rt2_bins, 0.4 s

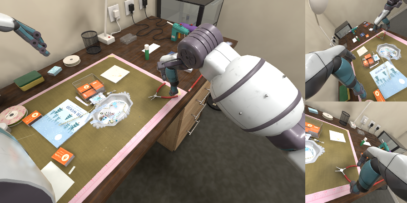R 643 284 55, 0 0 -100, 59 81 0, 39, tips 22 16 149, 23 96 144, 9 54 93. L 317 602 209, 0 0 -100, -100 0 0, 119, tips 21 14 152, 30 -130 154, 6 -130 154. Camera 240 48 474, 53 41 -74, 61 -79 0

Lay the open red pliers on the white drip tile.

0 120 123 112 128 128 79 212 129 136 122 130 117 127 128 128 128 128 128 128 128 128 128 0 128 128 128 128 128 128 128 128 128
